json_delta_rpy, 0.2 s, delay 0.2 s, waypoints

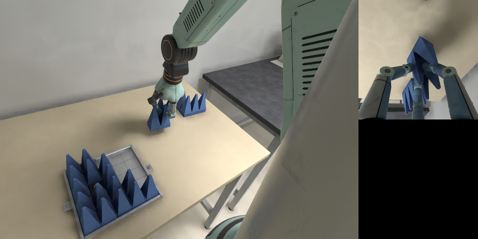R 448 59 107, 18 1 -98, 98 6 18, 18, tips 0 -17 146, 16 9 146, -13 7 145. Base. Camera -44 269 538, 66 -37 -65, -38 -92 13

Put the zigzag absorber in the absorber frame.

{"arm": {"position": {"x": 0.0, "y": 0.0, "z": 18.0}, "rotation": {"roll": 0.0, "pitch": 0.1, "yaw": 0.0}, "grip": 0.02, "thumb": {"thumb_x": 0.0, "thumb_y": 14.0, "thumb_z": -7.0}, "index": {"index_x": -20.0, "index_y": -11.0, "index_z": -12.0}, "middle": {"middle_x": 18.0, "middle_y": -9.0, "middle_z": -11.0}}, "base": {"forward": 0.5, "left": -0.2, "turn_left": 0.0}}
